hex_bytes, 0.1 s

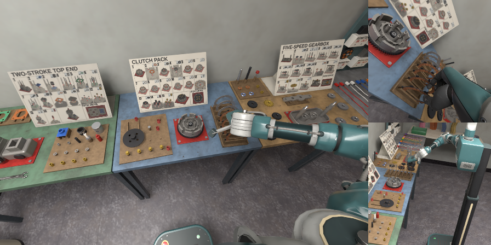R 230 584 404, 38 92 6, -13 -1 99, 7, tips 15 31 124, 15 63 125, 6 43 75, -10 40 66, -22 39 60. Base. Head -11 53. Camera 1525, 0 80 60, 100 0 0

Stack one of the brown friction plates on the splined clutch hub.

7FF80480F800800800EA7800800800800800800800800800800800800800800800800800800800800
